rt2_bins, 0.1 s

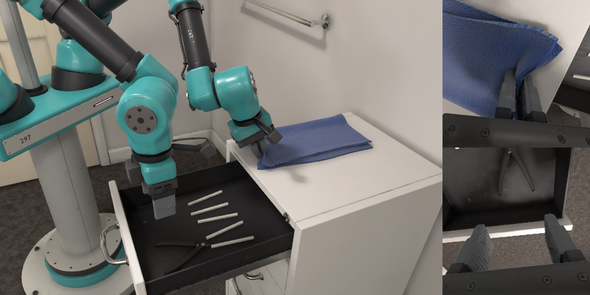R 695 -220 175, 0 0 -100, 85 -53 0, 69. L 755 88 132, 21 26 -94, -58 -74 -33, 7. Camera 1074 -598 624, -45 71 -54, 85 53 0

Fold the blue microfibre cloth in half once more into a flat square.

0 128 128 128 128 128 128 68 128 128 128 128 128 128 240
